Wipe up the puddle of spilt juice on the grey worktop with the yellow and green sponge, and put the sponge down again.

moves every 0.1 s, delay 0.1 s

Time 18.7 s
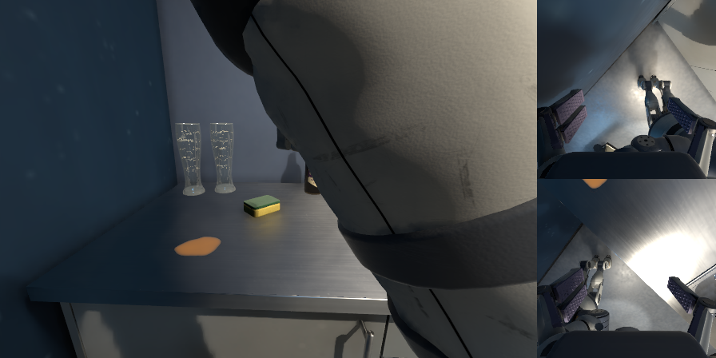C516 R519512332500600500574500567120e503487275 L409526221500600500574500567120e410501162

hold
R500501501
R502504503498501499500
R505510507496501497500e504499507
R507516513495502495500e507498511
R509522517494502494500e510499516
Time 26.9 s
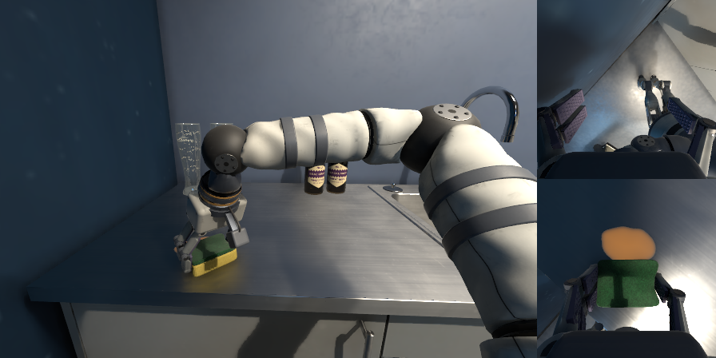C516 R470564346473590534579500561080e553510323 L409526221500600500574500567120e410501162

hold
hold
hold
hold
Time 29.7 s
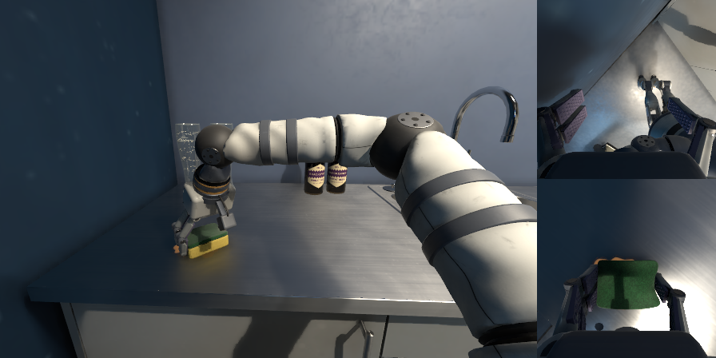C516 R463565360473590534579500561080e544511325 L409526221500600500574500567120e410501162

R495502506
R495502506
R495501507
R495502507
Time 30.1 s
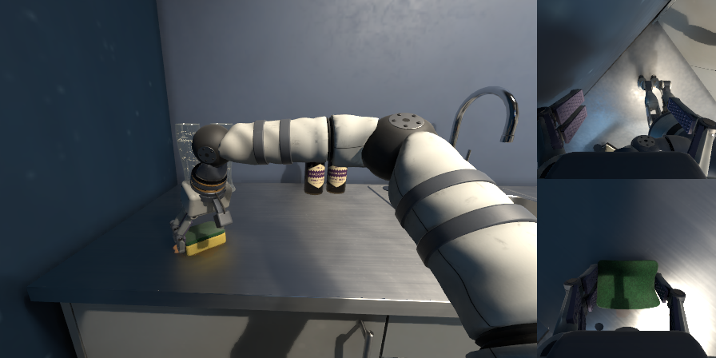C516 R461565362473590534579500561080e542512325 L409526221500600500574500567120e410501162

R495502506
R495501506
R495501507
R495502507
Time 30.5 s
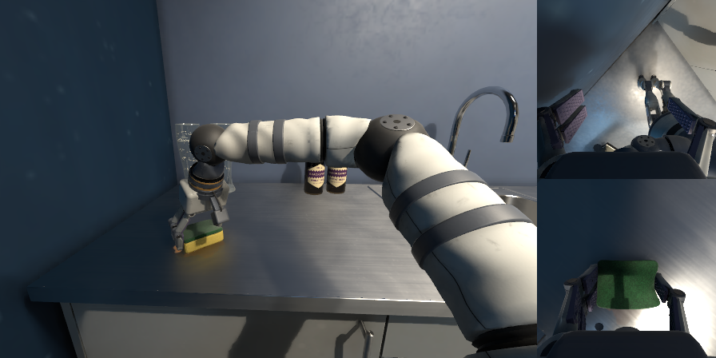C516 R459565364473590534579500561080e539512325 L409526221500600500574500567120e410501162

R495502506
R495501506
R495501507
R495502507
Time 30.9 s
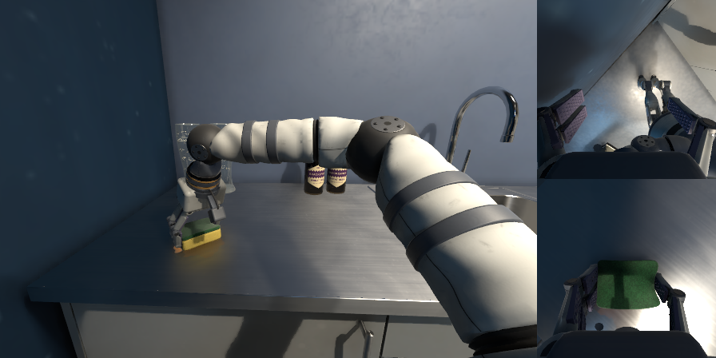C516 R457565367473590534579500561080e537513325 L409526221500600500574500567120e410501162

R495502506
R495502506
R495502507
R496502507
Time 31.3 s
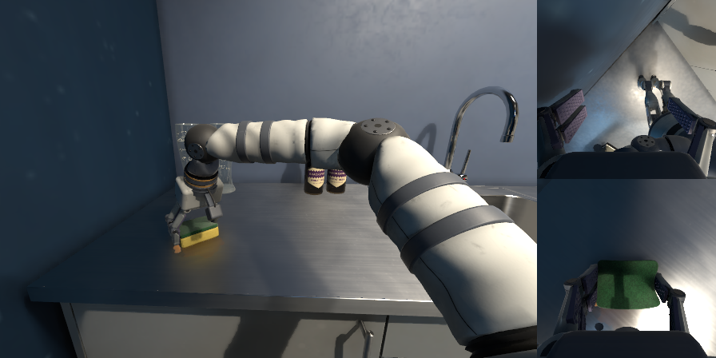C516 R455565370473590534579500561080e534513325 L409526221500600500574500567120e410501162

R496502507
R495501506
R495502506
R495502507
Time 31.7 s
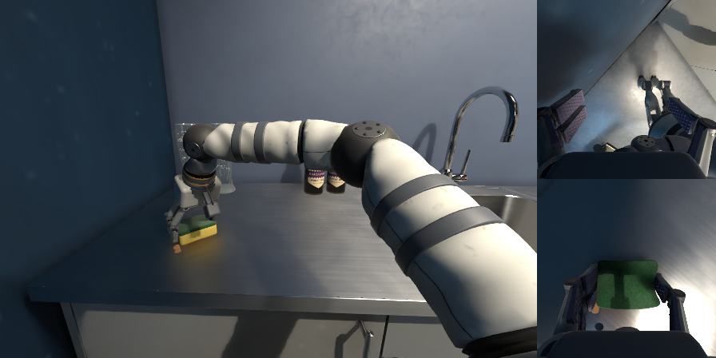C516 R454565372473590534579500561080e531514325 L409526221500600500574500567120e410501162

R495502507
R496502505
hold
hold
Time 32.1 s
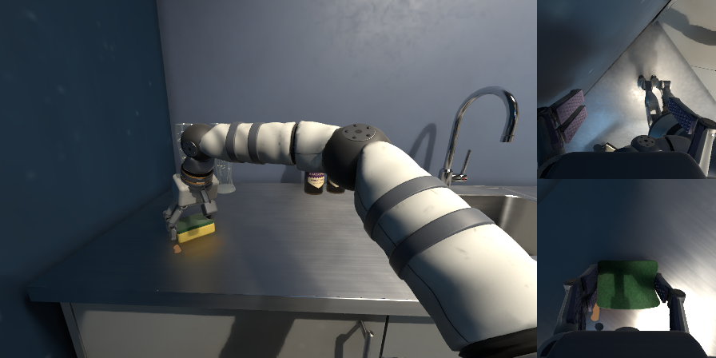C516 R452565373473590534579500561080e529515325 L409526221500600500574500567120e410501162

R498502501
R496502499
R493502497
R492501495
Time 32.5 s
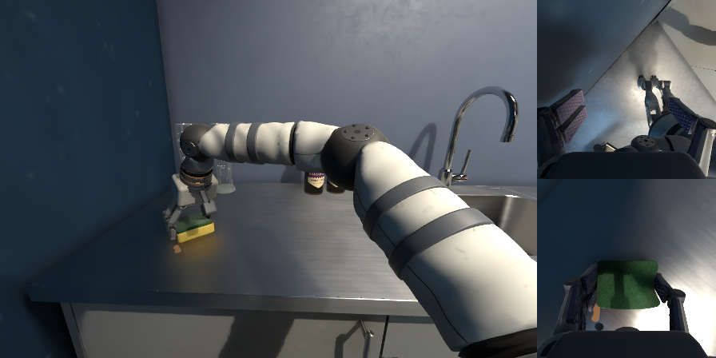C516 R452565373473590534579500561080e528515324 L409526221500600500574500567120e410501162

R491502494
R492502494
R493501493
R494501492
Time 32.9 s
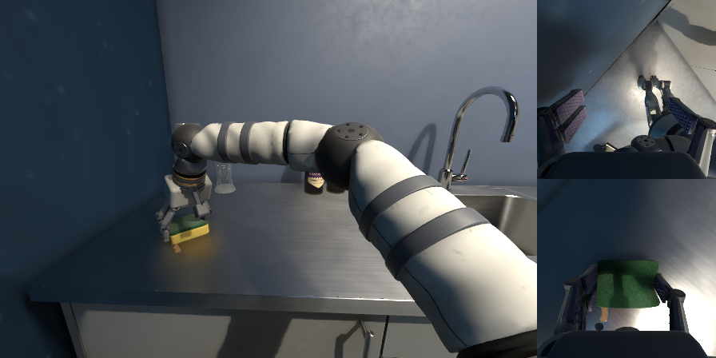C516 R448565370473590535579500561080e526514323 L409526221500600500574500567120e410501162

R495502491
R497502491
R499501491
R501501491
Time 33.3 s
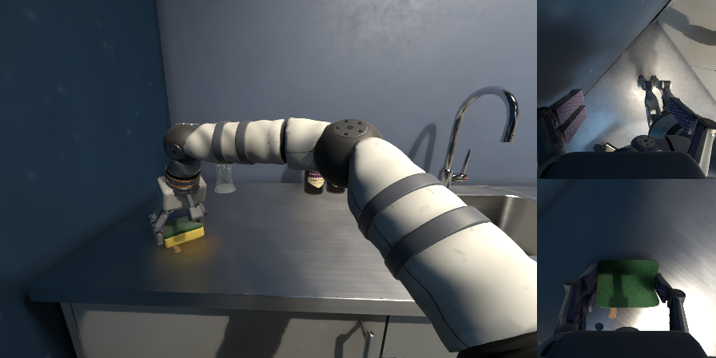C516 R447565367473590535579500561080e526513323 L409526221500600500574500567120e410501162

R502502492
R503502492
R504502492
R505501492
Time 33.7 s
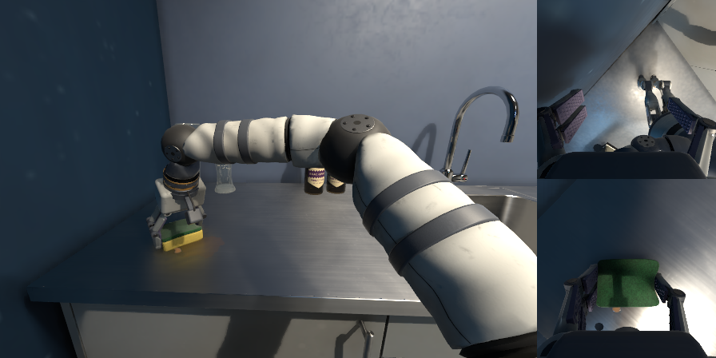C516 R448565364473590535579500561080e529511323 L409526221500600500574500567120e410501162

R506502492
R506502492
R506501492
R506501493
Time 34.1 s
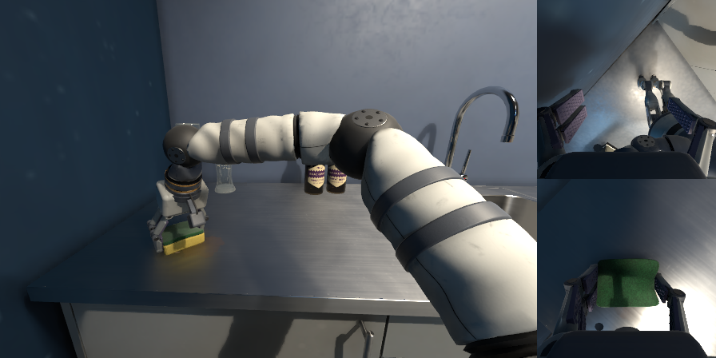C516 R450565361473590535579500561080e532510322 L409526221500600500574500567120e410501162

R506502493
R506502493
R506502493
R506501493
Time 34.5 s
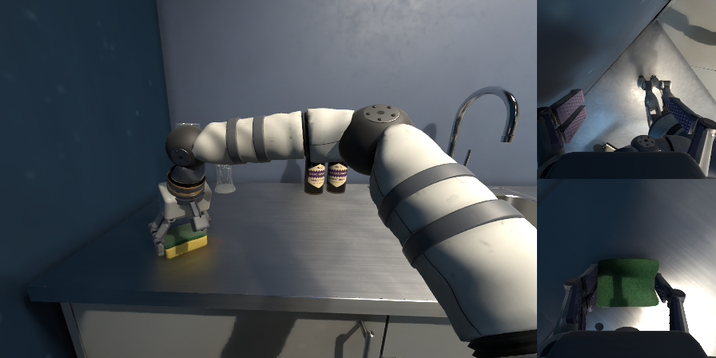C516 R453565358472590535579500561080e535509322 L409526221500600500574500567120e410501162

R506502492
R506502492
R506501493
R506502493
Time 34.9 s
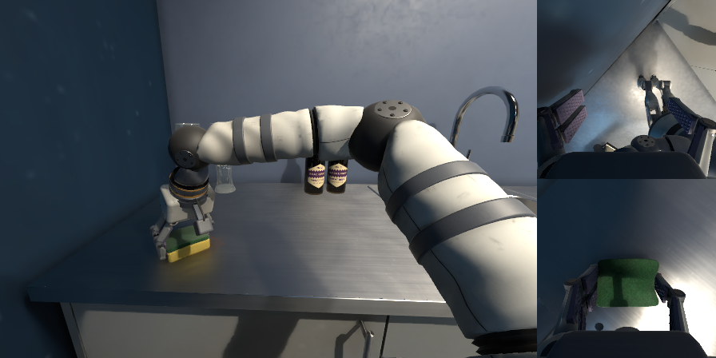C516 R455565354472590535579500561080e538507322 L409526221500600500574500567120e410501162

R506502493
R506502492
R506502492
R506501493
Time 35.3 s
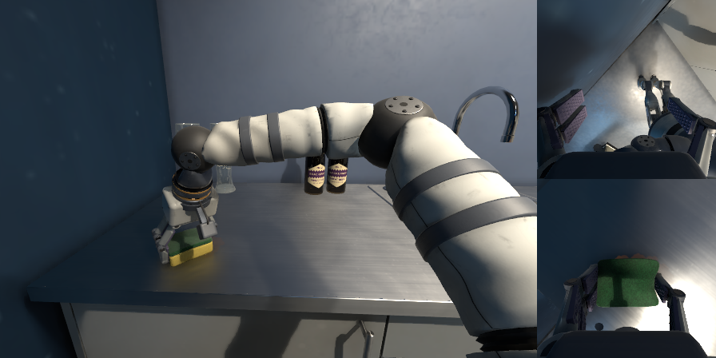C516 R457565352472590535579501561080e540506321 L409526221500600500574500567120e410501162

R506501493
R506502493
R506502493
R506501492
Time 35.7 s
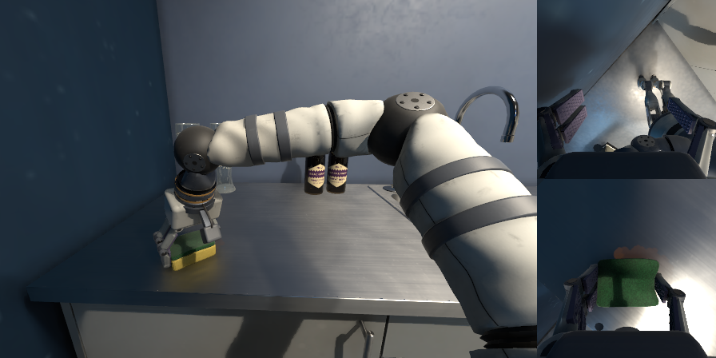C516 R460565349472590535579500561080e543505321 L409526221500600500574500567120e410501162

R507502492
R507502494
R507502495
R508502495
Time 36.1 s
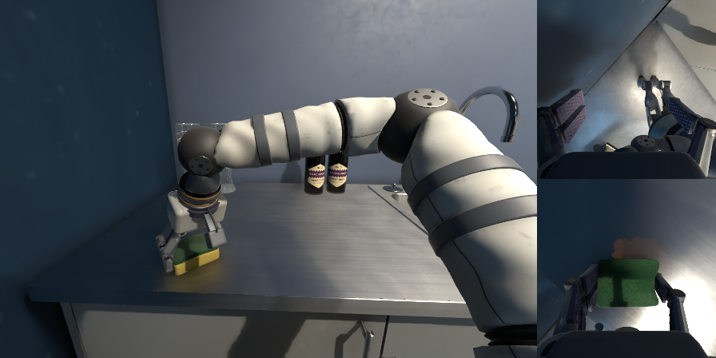C516 R463565346472590535579501561080e546505320 L409526221500600500574500567120e410501162

R509502494
R509502496
R509502497
R509501499
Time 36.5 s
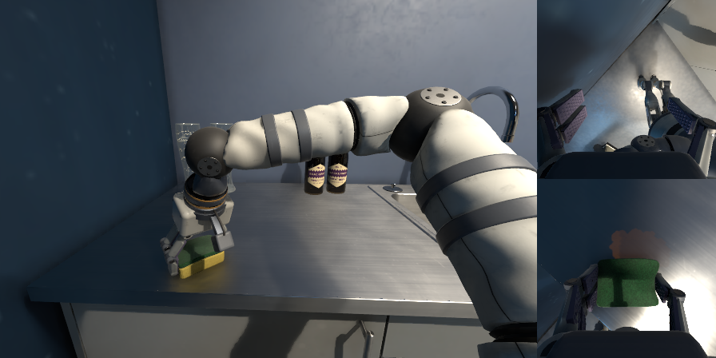C516 R465565344472590535579501561080e549505320 L409526221500600500574500567120e410501162

R510502500
R510502501
R509502502
R509502504
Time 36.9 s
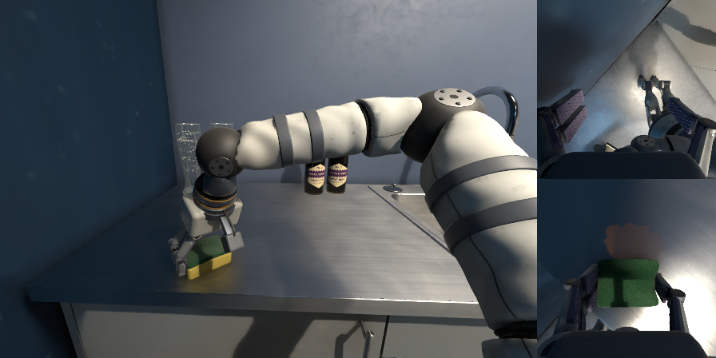C516 R469565344472590534579501562080e553505320 L409526221500600500574500567120e410501162

R508501505
R506501503
hold
hold
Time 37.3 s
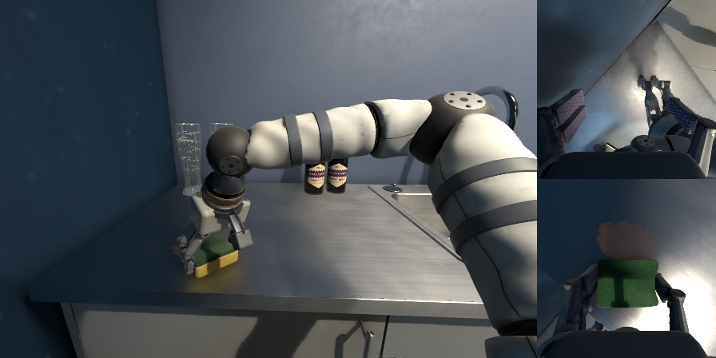C516 R472565345472590534579501562080e555506320 L409526221500600500574500567120e410501162

hold
R502502503
R504502506
R505502508
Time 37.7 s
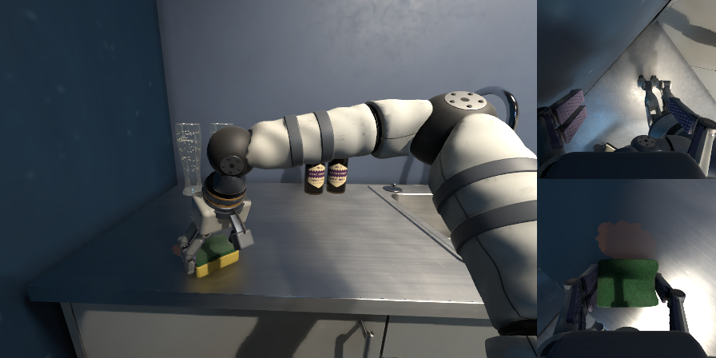C516 R472565346473590534579501562080e555506320 L409526221500600500574500567120e410501162

R504502510
R502501511
R500502511
R498502511
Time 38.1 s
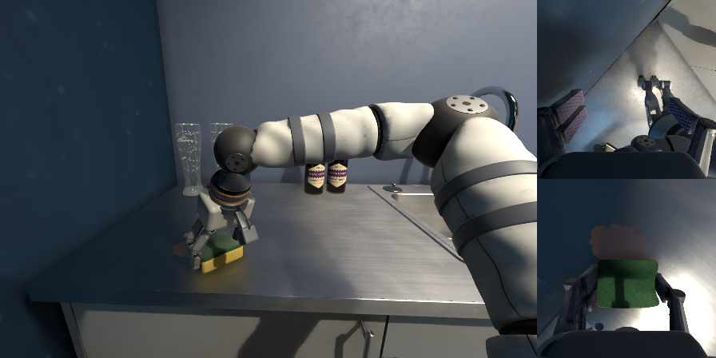C516 R473565350473590534579501562080e556507321 L409526221500600500574500567120e410501162

R496502510
R495502510
R494502509
R494502509
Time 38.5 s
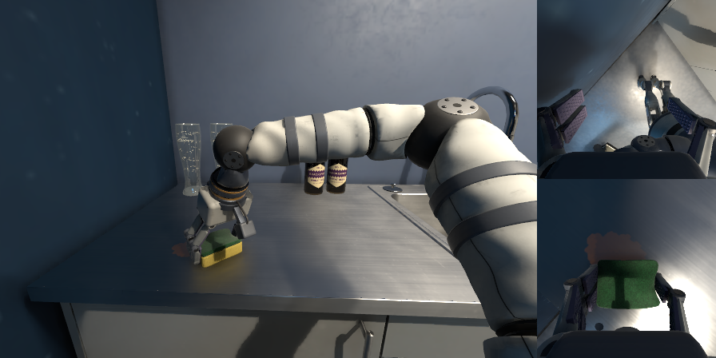C516 R472565353473590534579501562080e553507321 L409526221500600500574500567120e410501162

R493501509
R493502510
R493502509
R494502509
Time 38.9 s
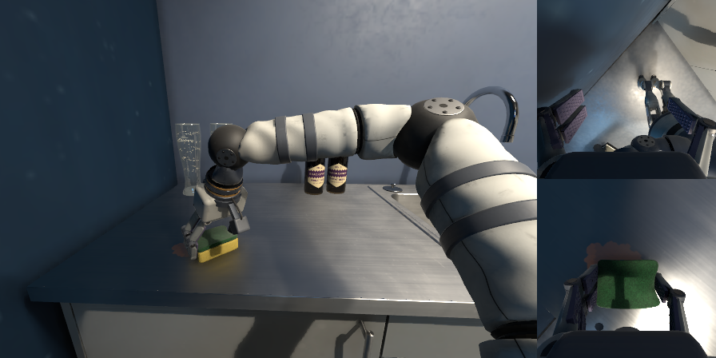C516 R469565357473590534579501562080e550507322 L409526221500600500574500567120e410501162

R494502509
R493502509
R493502509
R493501510
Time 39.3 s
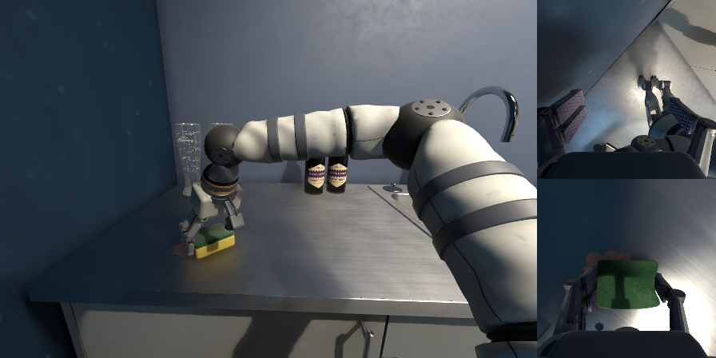C516 R466565360473590534579501562080e547508322 L409526221500600500574500567120e410501162

R493501510
R493501509
R494502508
R493502508
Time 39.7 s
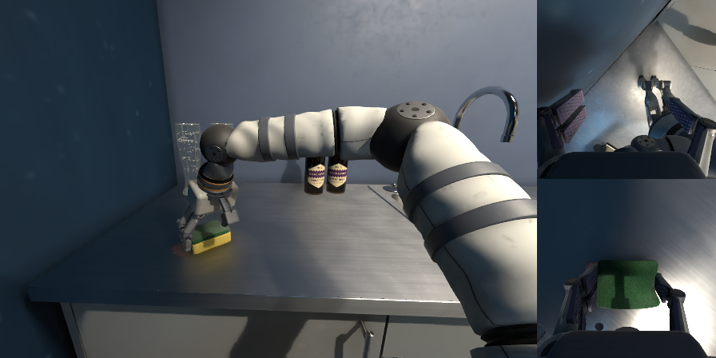C516 R464565363473590534579500561080e543508323 L409526221500600500574500567120e410501162

R493501509
R493501509
R493502509
R493502509
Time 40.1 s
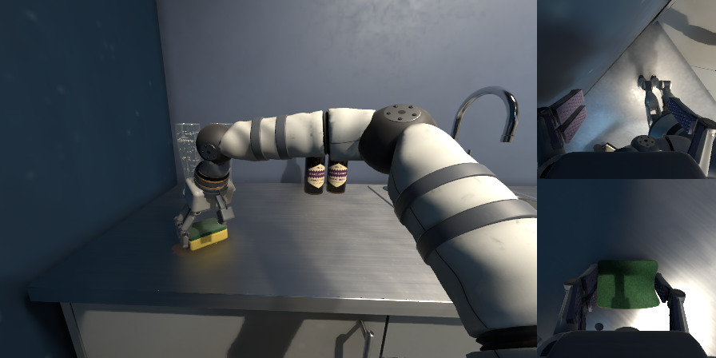C516 R461565367473590534579500561080e539509323 L409526221500600500574500567120e410501162

R494501509
R494501509
R493502509
R493502509
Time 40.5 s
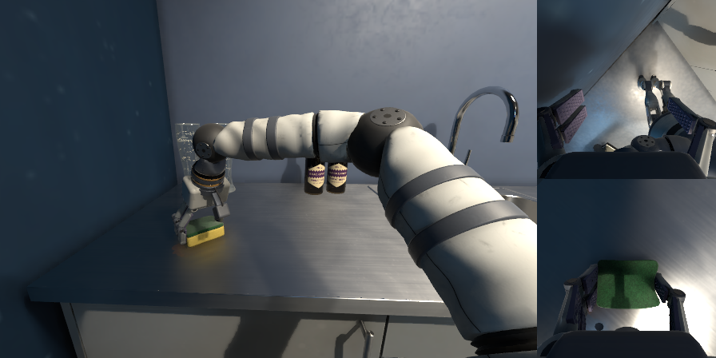C516 R458565370473590534579500561080e536510323 L409526221500600500574500567120e410501162

R493502509
R493502509
R493501509
R493502509
